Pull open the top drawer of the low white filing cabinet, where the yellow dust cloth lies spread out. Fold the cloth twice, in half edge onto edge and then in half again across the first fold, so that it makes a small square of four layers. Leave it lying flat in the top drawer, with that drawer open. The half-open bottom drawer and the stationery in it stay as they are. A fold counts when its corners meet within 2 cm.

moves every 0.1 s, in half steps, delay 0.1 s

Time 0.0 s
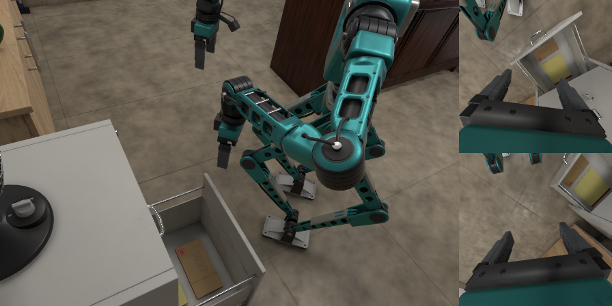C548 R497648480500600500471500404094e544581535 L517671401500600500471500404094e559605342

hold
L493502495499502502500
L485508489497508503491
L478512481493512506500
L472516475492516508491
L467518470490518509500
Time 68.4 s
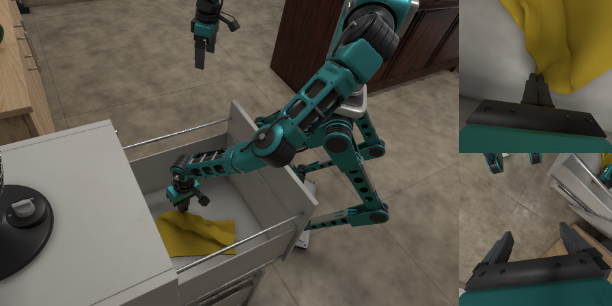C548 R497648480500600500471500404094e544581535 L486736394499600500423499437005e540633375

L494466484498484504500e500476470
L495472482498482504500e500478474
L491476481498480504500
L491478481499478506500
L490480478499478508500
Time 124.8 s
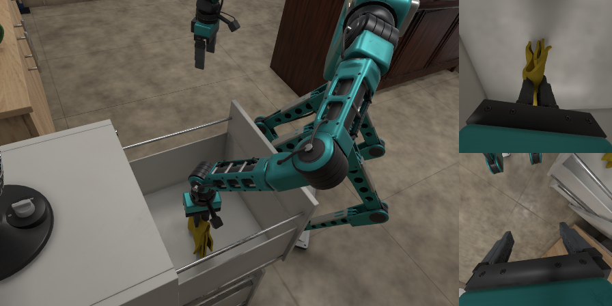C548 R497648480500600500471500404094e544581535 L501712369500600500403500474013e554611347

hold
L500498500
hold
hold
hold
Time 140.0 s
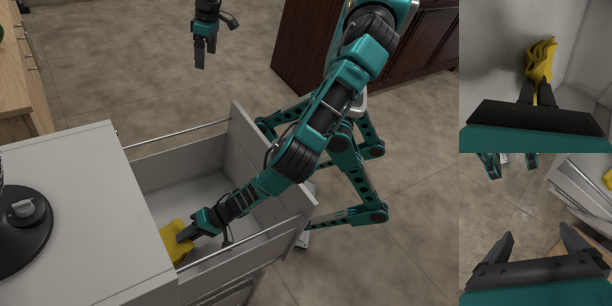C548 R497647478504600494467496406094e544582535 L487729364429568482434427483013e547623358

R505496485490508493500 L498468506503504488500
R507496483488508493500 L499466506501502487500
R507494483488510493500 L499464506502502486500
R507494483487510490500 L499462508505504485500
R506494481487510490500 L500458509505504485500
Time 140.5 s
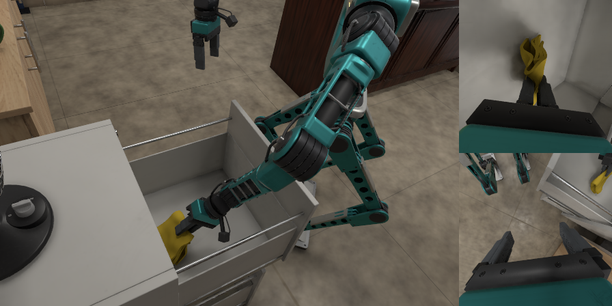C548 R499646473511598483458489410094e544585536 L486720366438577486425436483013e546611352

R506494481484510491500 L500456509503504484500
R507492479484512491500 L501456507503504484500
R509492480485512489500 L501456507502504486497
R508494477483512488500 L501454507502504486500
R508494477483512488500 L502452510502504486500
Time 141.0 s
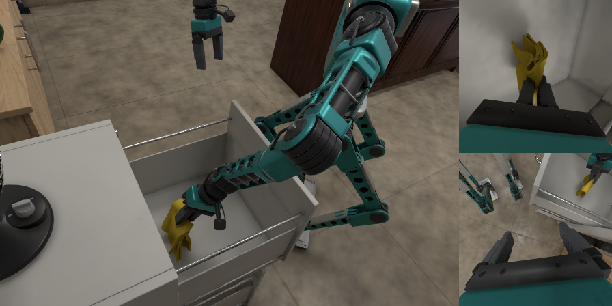C548 R502644467519592465446480418094e544588537 L487706368450586491415449485012e547599346

R508492477483512488500 L507450514501504487500
R508490477481514489500 L513450516501506487500
R509492475481514488500 L513448515502506486500
R507490475481514488500 L514446517502504486500
R507490475481514488500 L515446520502504486500
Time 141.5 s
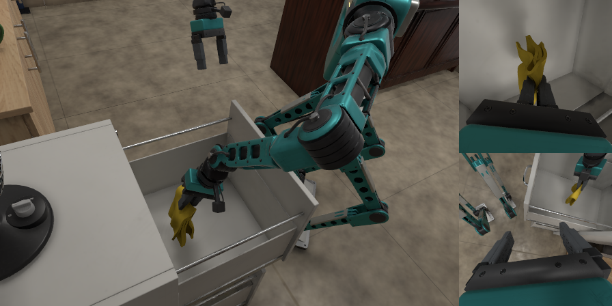C548 R504641460524582448433475430094e545593538 L490691373461592494409461487012e552590342

R509488475480514487500 L518446519502504486500
R509490475480514487500 L519446517500504485500
R509490475481514488500 L518446519500506485500
R508490473481514488500 L517446521502506486500
R507490475481514488500 L518444519502504486500
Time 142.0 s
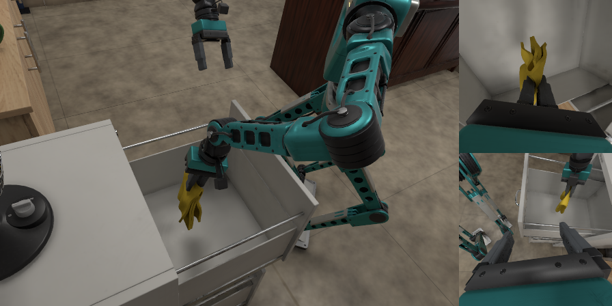C548 R506638454525569432422473443094e547599540 L494677378472596497404472491012e558586339

R508492477480514487500 L518444519502504486500
R506490476480514487500 L515444520502504486500
R507488475481514488500 L514446519501504487500
R507488475481514488500 L515448520500504491500
R506488476479514489500 L515448520499504493500
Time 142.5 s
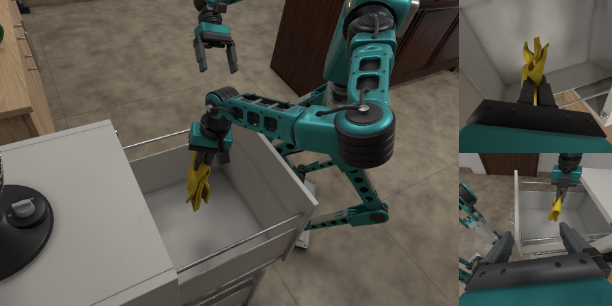C548 R508635447523552418412475460094e550607542 L499662383483599499402483494012e561584338

R503490477481514488500 L514448519501502494500
R503490477481512488500 L514448519501502494500
R503488477481512488500 L514448517501504494500
R502488479483514488500 L512450518501504494500
R504488480482514490500 L512454518499504493500
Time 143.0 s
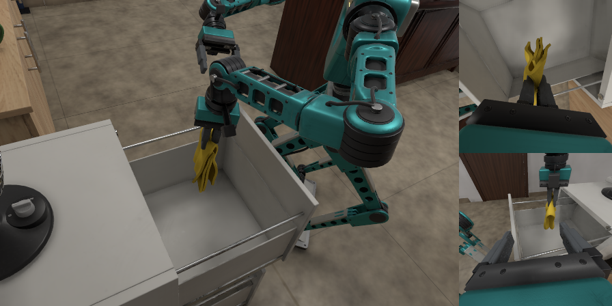C548 R509632440516533407405481477094e553614543 L503646389489599500401489498012e561583338

R504490480482512490500 L514454519499504493500
R504492480483510488500 L514454519501502494500
R504492482485510489500 L513456516500502496500
R503492484484512491500 L513460516500504496500
R502492486484512491500 L513460515500502496500
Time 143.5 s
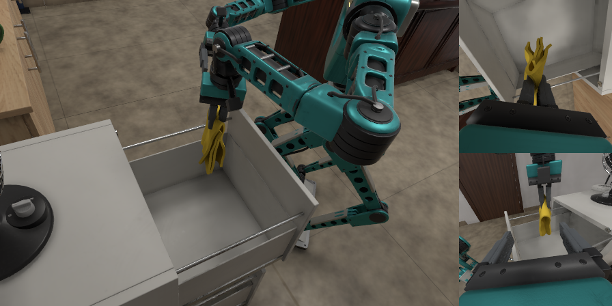C548 R510630435508517402401488490094e557621542 L507634394494600500400494501012e559582339

R502492486487510490500 L511462514500502496500
R502492486489508491500 L511464516500502496500
R502492486488508493500 L511466514501502494500
R503494488488508493500 L510468513500502496500
R503494488490508493500 L508472512500502496500
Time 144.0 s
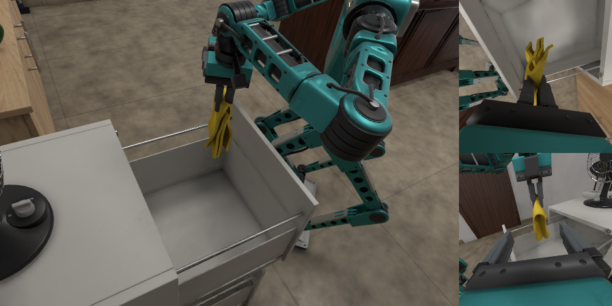C548 R511627432501506400400496499094e560627541 L509624397497600500400497502012e555582340

R500494489492508494500 L508476512
R500494489492506494500 L507480509501502498500
R503496493493504497500 L506482507501502498500
R502498496496504498500 L505490504499502497500
hold
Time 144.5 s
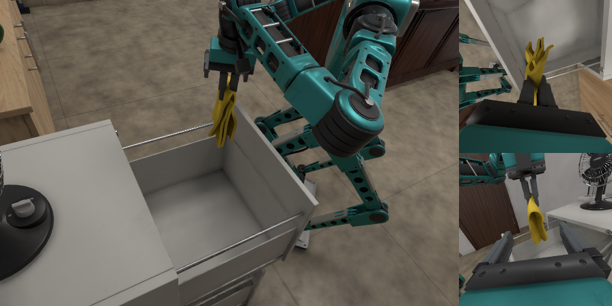C548 R512626430496500400400500504094e562630540 L511620399499600500400499504012e553581341

L500500500
hold
hold
hold
hold
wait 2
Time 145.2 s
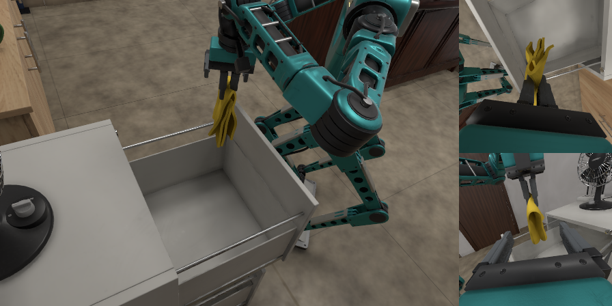C548 R511626430496500400400500504094e562630540 L511620399499600500400499504012e553582341

hold
hold
R499500493 L500500500503500499500
R500500485 L500498500504500500500
R499500478 L500498500505500498500
R498502475 L502500501507500499500
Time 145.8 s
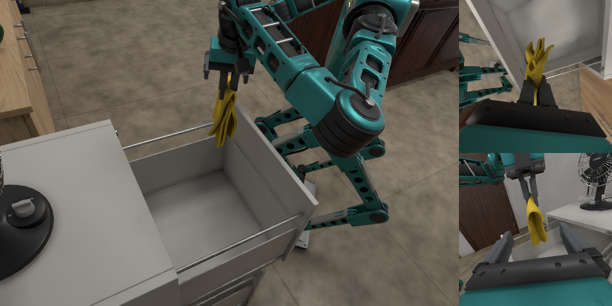C548 R511626427496500400400500504094e562630537 L511619399500600503400500504012e554581341

R500502470 L500500500507500499500
R499502467500500500496 L499500502507500499500
R498504464 L499500502509500500500
R499506462500500500495 L500500500509500500500
R498504460 L498500499509500500500
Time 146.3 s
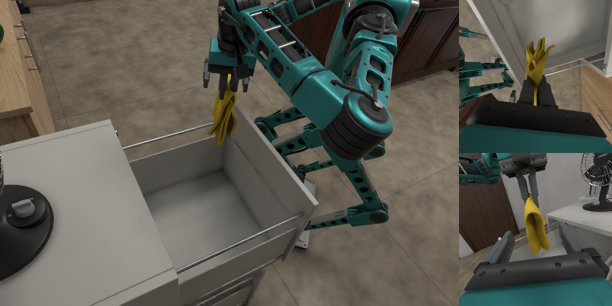C548 R511627416496500400400500504089e560630529 L511619400500599511400500503012e557581339

R495502461 L498500499509500500500
R497502462 L500500500509500500500
R499502462 L500500500509502500500
R500504465 L500500500509500500500
R499506467500500500496 L503498499507500499500
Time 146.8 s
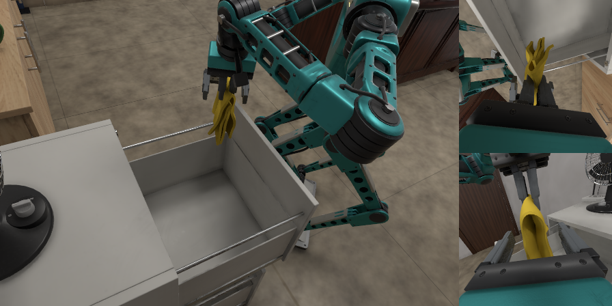C548 R511628406496500400400500504089e558630520 L511619400500598519400500503012e561581338

R498504469 L502498501507500499500
R499502473500500500495 L500500500507500499500
R501502478500500500506 L500500500504500500500
R501502483 L500498500504500500500
hold
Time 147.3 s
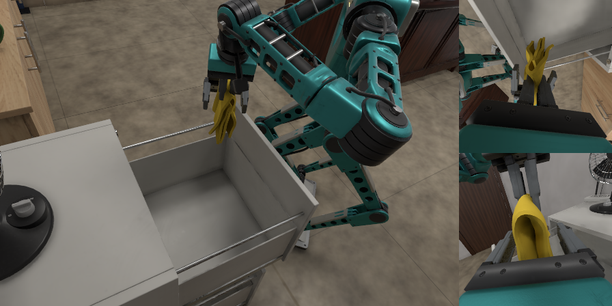C548 R511629400497500400400500503084e558629513 L511619400500597524400500503012e563581337

L500500500
hold
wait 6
R498500499500500500497
R498500499500500500508
hold
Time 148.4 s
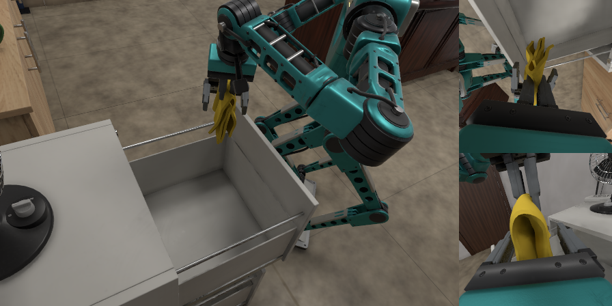C548 R511629399497500400400500503081e558629513 L511619400501597524400500503012e563581337

R502500501500500500497
hold
R500500500
hold
R500500500500500500497
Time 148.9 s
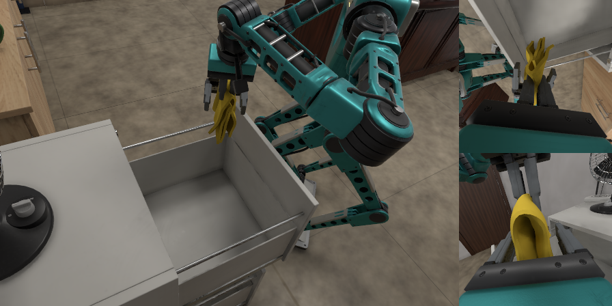C548 R511629400497500400400500503075e558629513 L511619400501597524400500503012e563581337

hold
R500500500500500500497
hold
R500500500500500500497
hold
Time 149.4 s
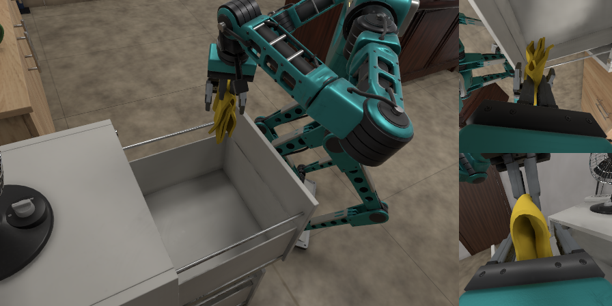C548 R511629400497500400400500503069e558629513 L511619400501597524400500503012e563581337

R500500500500500500497
hold
R500500500500500500497
hold
R500500500500500500497
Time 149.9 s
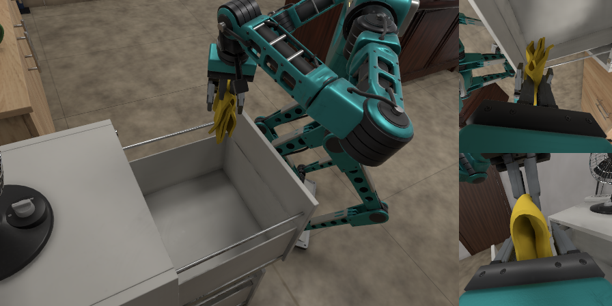C548 R511629400497500400400500503060e558629513 L511619400501597524400500503012e563581337

hold
R500500500500500500497
hold
R500500500500500500497
hold
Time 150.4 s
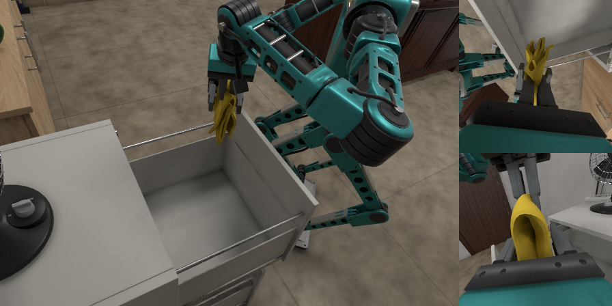C548 R511629400497500400400500503054e558629513 L511619400501597524400500503012e563581337

R500500500500500500497
hold
R500500500500500500497
hold
R500500500500500500497
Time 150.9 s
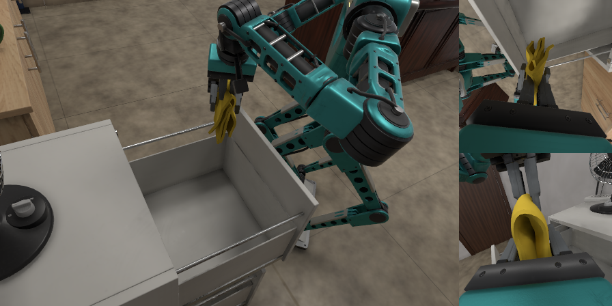C548 R511629400497500400400500503048e558629513 L511619400501597524400500503012e563581337

hold
R500500500500500500497
hold
R500500500500500500497
hold
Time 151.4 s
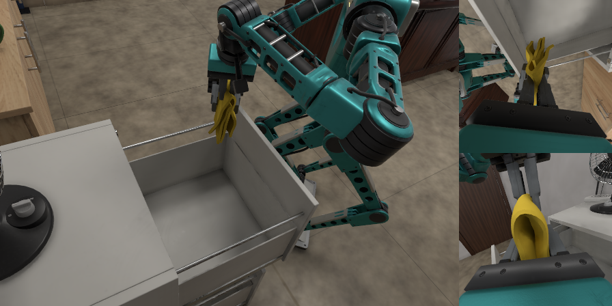C548 R511629400497500400400500503039e558629513 L511619400501597524400500503012e563581337

R500500500500500500497
hold
R500500500500500500497
hold
R500500500500500500497
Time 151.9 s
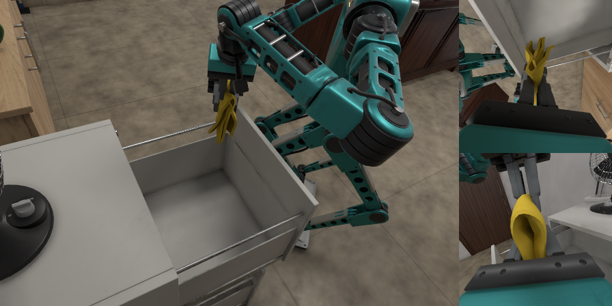C548 R511629400497500400400500503030e558629513 L511619400501597524400500503012e563581337

hold
R500500500500500500497
hold
R500500500500500500497
hold
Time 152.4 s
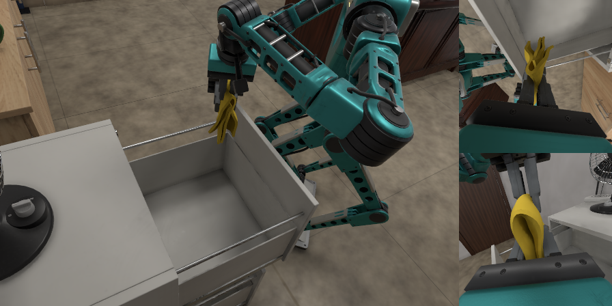C548 R511629400497500400400500503025e558629513 L511619400501597524400500503012e563581337

R500500500500500500497
hold
R500500500500500500497
hold
R501500498500500500497
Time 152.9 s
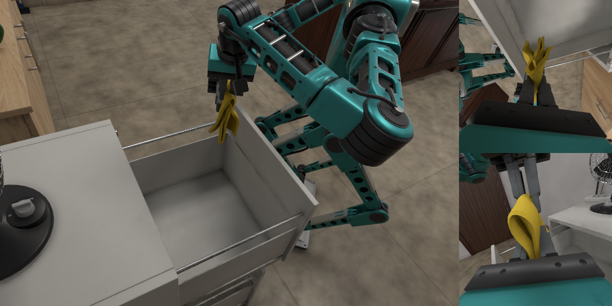C548 R511629400497500400400500503020e558629513 L511619400501597524400500503012e563581337

hold
R500500500
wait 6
L500500500500500500540
L500498500498500499540
L500496500498500499540
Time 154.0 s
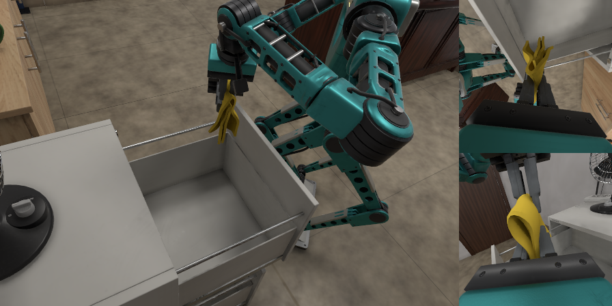C548 R511629399497500400400500503019e558629513 L511619400501597524400500503019e563581337

L500494500497500501540
L500496500497500501532
L499496502
L499496502
L500494500497500501500
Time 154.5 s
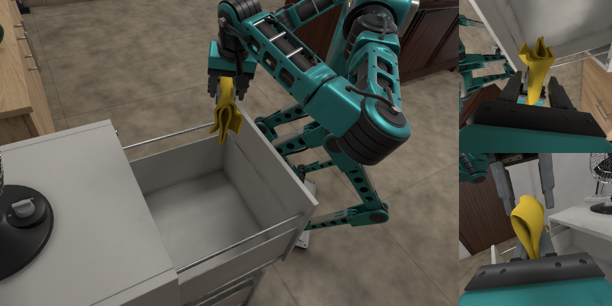C548 R511629399497500400400500503018e558629513 L511618400500597522400500503064e562581338

hold
L500498500
hold
hold
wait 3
L498494499496500498522
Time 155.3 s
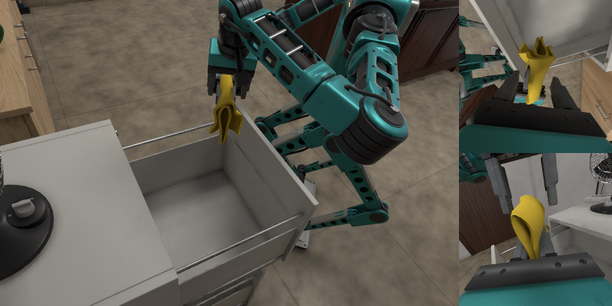C548 R511629399497500400400500503018e558629513 L511617400500598521400499503064e561581338

L499488497494500499500
L499484497493500501500
L502480496493500501500
L502478496491500500500
R500500500499500497500 L502478494491500500500
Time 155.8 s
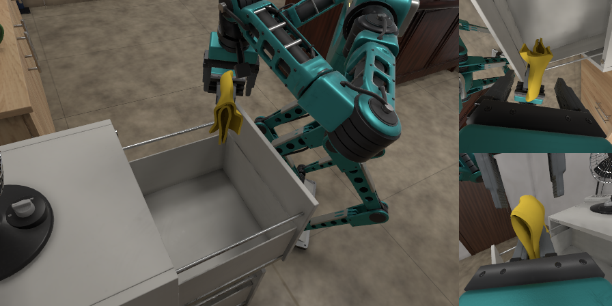C548 R511629399497500400400500503018e558629513 L511613399500599515400500503086e558581339

R500500500500500480500 L500480496491500500500
R500500500498500460500 L500480496491500500500
R499498502496500439500 L500482496494500499500
R500500500495500421500 L500486496496500500500
R500500500495500406500
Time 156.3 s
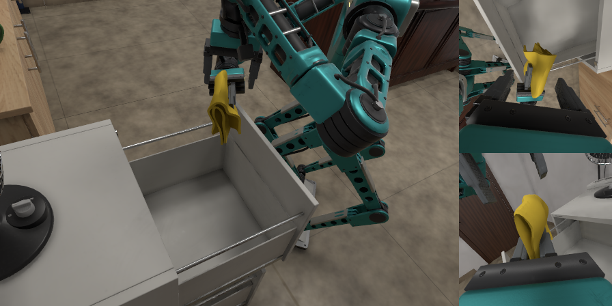C548 R511629399497500400410544503018e556627514 L511607398500600508400499503086e554580341

R500500500495500397500
R500498500492500392500
R500498500492500392500
R498500499494500393500
R498500499494500393500
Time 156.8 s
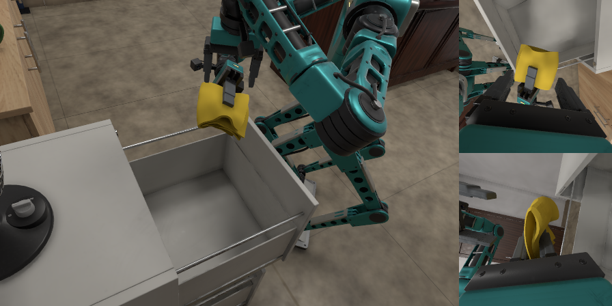C548 R511629399497500400489599500019e552621516 L511607398500600507400499503086e554580341

R500500500494500395500e484470506
R500500500494500395500
R501500498494500393500
R501500498494500393500
R500498500492500398500
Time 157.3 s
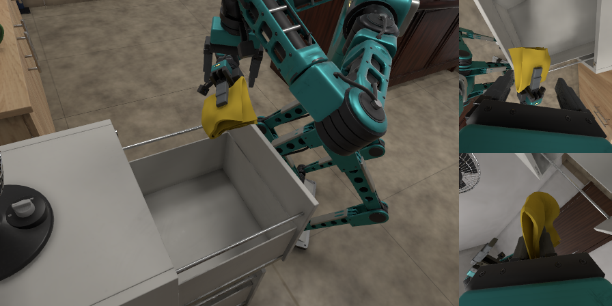C548 R511629399496500400579561497018e548614517 L511607398500600507400499503086e554580341

R500498500493500405500
R500500500495500421500
R500500500496500439500
R500500500497500466500
hold
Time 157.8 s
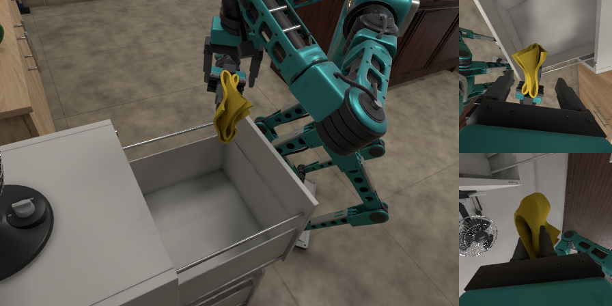C548 R511629399496500400600500496018e547610517 L511607398500600507400499503086e554580341

hold
hold
hold
hold
R500500500501500498500
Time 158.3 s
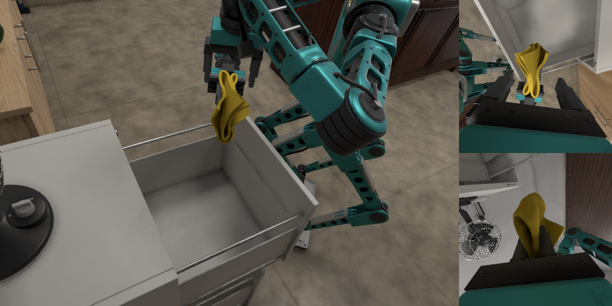C548 R511629399496500400600500496018e547610517 L511607398500600507400499503086e554580341

hold
hold
hold
hold
hold
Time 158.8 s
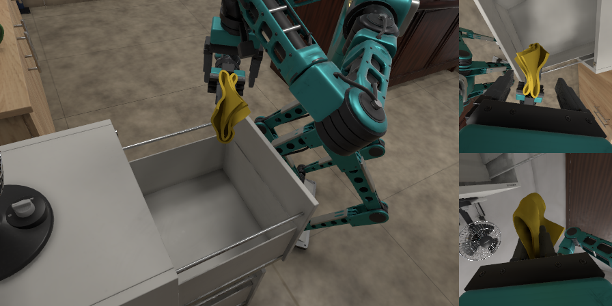C548 R511629399496500400600500496018e547610517 L511607398500600507400499503086e554580341

hold
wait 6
R501500503504498500500 L500500500504500500504
R501500507511498500500 L499500497509500500500
R500498511513498499500 L500500496512498498500
R502498512516498498500 L502502496515498500500
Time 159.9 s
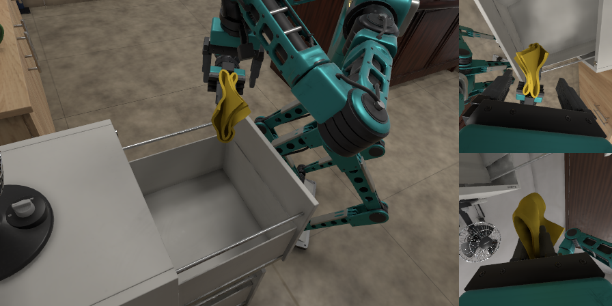C548 R511629400497505400600500497018e545605518 L511607397500599512400500503090e557580339

R501500513520498498500 L502502496518498499500
R502500516522498499500 L502502496520498500500
R501502518522498499500 L501502498520498498500
R501502518524498500500 L503502499522498499500
R501504518525498498500 L503504499524498500500
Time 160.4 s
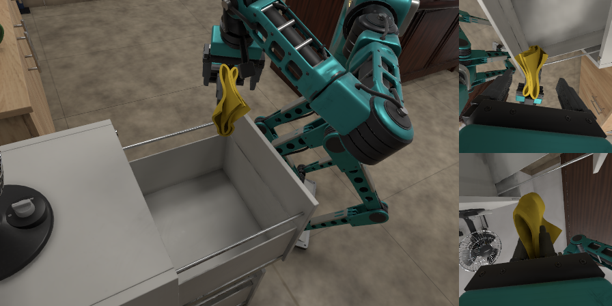C548 R511629405498525403600500499018e542588520 L511608397500596530400500501090e566581336

R501506518525498498500 L503506499524498500500
R501506518527496499500 L502512501524498500500
R501506518527496499500 L502516501524498500500e536508492
R501510518526498500500 L503522499522498499500
R502514516526498500500 L503524499522498501500
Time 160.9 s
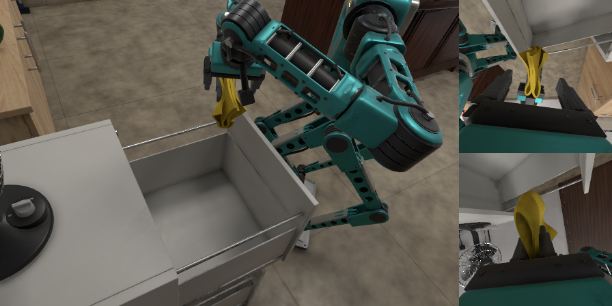C548 R511631410501550413600500501018e543569515 L512612396499585552400500499090e576582335

R500512515524498500500 L503528499522498501500
R500514515522498499500e509468474 L504530500520498500500
R501514513520498500500e507478479 L503530503518498499500
R502512512518498499500e507480479 L503528503515498500500
R502512510516498498500e507484479 L502524501513498501500e512506498
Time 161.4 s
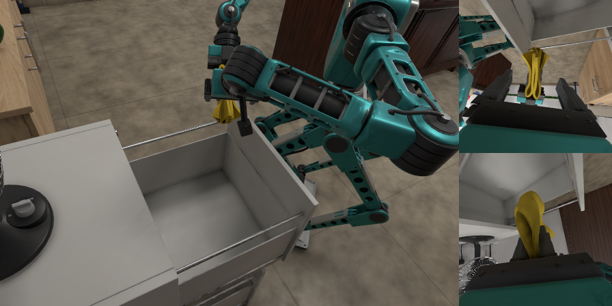C548 R511635414502566425600500502018e546560507 L513620397498574567400500497090e583581334

R500508509513498501500e506488485 L502518501511498500500
L500510500
R499502502503500499500
hold
hold
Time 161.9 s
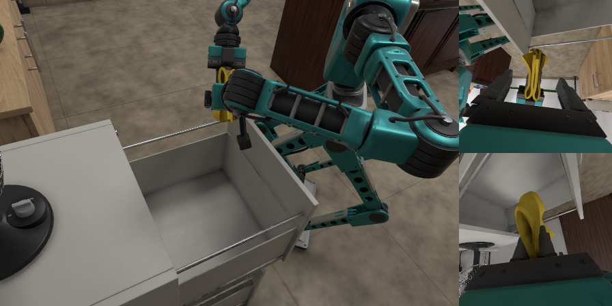C548 R511636415502571430600500503018e547559505 L513622397497571571400499496090e584583334

hold
hold
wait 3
L501504503504500500500
L502510505507500499500
L503514503509500500500
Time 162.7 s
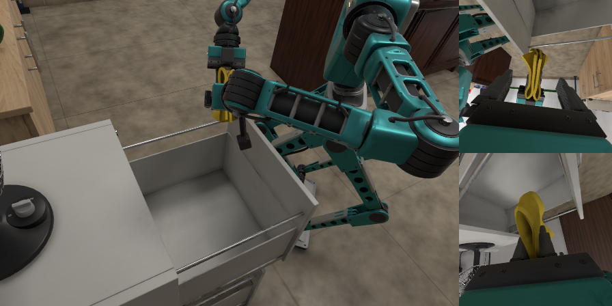C548 R511636415502571430600500503018e547559505 L513623397497569572400500496090e584583334

L502516505509500500500
L503516508511500500500
L504518511513500501500
L502520512513500501500
L501520513513500501500
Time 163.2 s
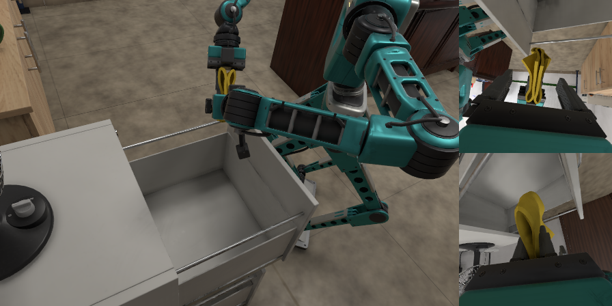C548 R511636415502571430600500503018e547559505 L514628400497562579400500496090e585583334

L499520517511500500500
L500518520511500500500
L499518523511500500500
L499516523509500500500
L498512521506500501500
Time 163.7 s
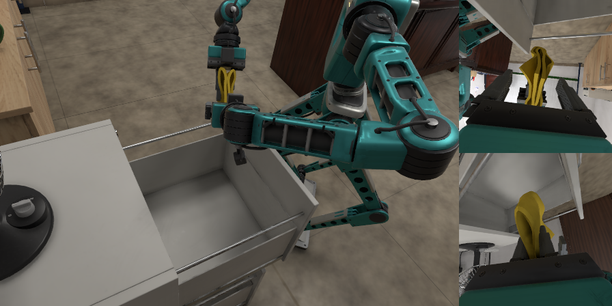C548 R511636415502571430600500503018e547559505 L513633405497553585400500496090e581584334

L499508517506500501500
L500504509
L499502502
hold
L500500500500500500497
hold
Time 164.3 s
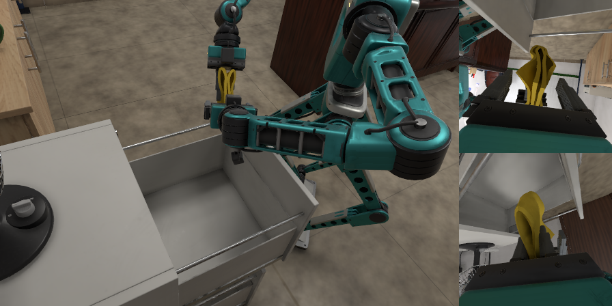C548 R511636415502571430600500503018e547559505 L513635408497550587400500496090e580584334

hold
L497500501500500500497
hold
L500500500500500500497
hold
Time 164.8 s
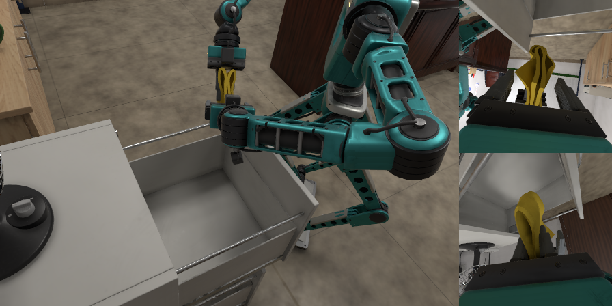C548 R511636415502571430600500503018e547559505 L513635408497550587400500496081e579584334

L500500500500500500497
L500500500
hold
L500500500500500500497
hold
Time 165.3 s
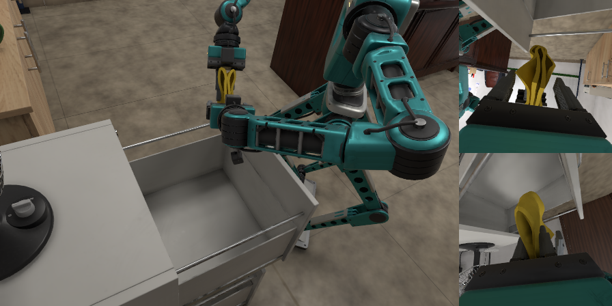C548 R511636415502571430600500503018e547559505 L513635408497550587400500496075e580584334

L500500500500500500497
hold
L500498500500500500497
hold
L500500500500500500497
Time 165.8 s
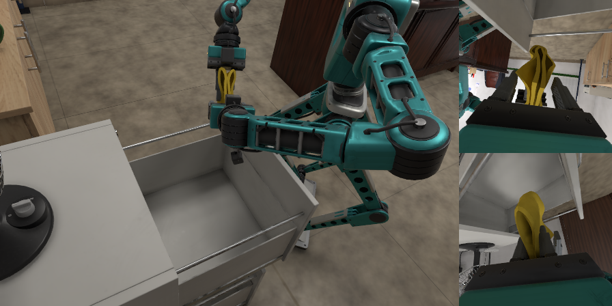C548 R511636415502571430600500503018e547559505 L513634408497550587400500496069e580584334

hold
L498500499500500500497
hold
L500500500500500500497
L500500500
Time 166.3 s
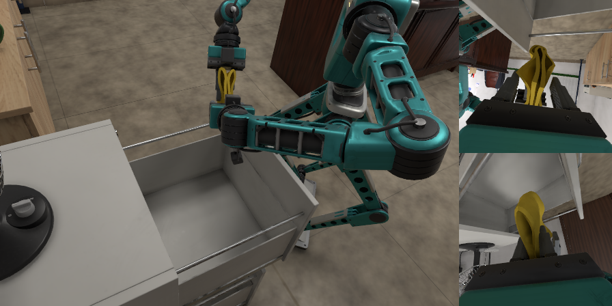C548 R511636415502571430600500503018e547559505 L513634408497550587400500496060e579584334

L497500501500500500497
hold
L497500501500500500497
hold
L500500500500500500497
